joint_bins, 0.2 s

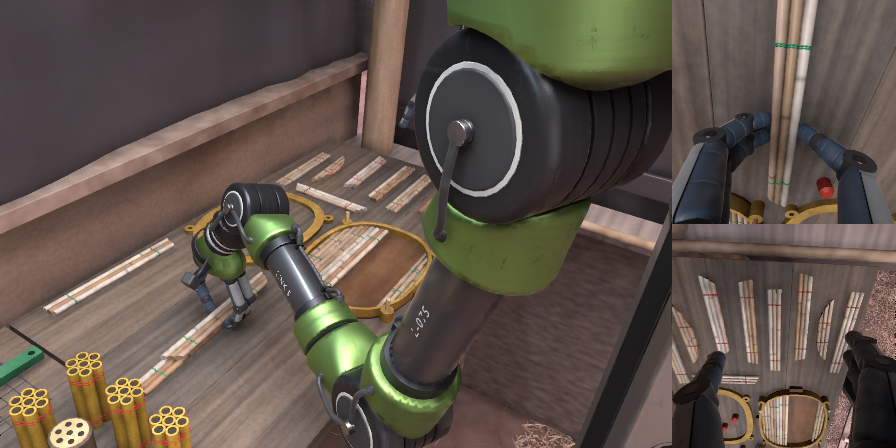R joints 63 22 107 36 -104 134, 362 -639 162, 0 0 -100, -100 0 0, 126, tips 0 -75 146, 12 74 147, -12 74 147. L joints -33 9 99 -19 -72 -151, 517 -24 20, 1 -1 -100, 100 -8 1, 27, tips 0 23 145, 12 -21 146, -12 -21 147. Torso joints 597. Base. Camera 52 601 675, 34 -78 -53, -90 -43 5

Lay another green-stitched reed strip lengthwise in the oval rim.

128 128 128 128 128 128 255 128 128 128 128 128 128 128 128 128 128 128 129 128 127 128 47 128 128 128 128 128 128 128 128 128 128 128 128 128
